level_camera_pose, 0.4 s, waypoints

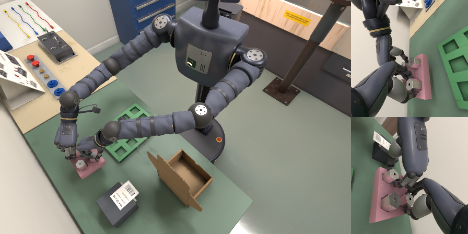R -426 779 353, -24 94 -24, 18 -21 -96, 25, tips 14 26 124, 24 67 125, 6 66 125, -10 42 56, -22 41 51. L -342 780 335, -19 93 -33, 94 8 -32, 27, tips 15 -22 125, 23 -64 125, 6 -64 125, -10 -41 57, -22 -41 52. Base. Camera 896, 1 82 57, 100 -1 0
R394695338476594476518479404025t500500500i500500500m500500500r500500500l500500500 L414695334481593467594508468027t500500500i500500500m500500500r500500500l500500500 B500500500

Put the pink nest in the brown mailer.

R404685342477594476518480404010t503525491i498487496m500489495r499500500 L423685338480592467595509469011t501476494i499506498m500507497r499499499l500499500 B500500499
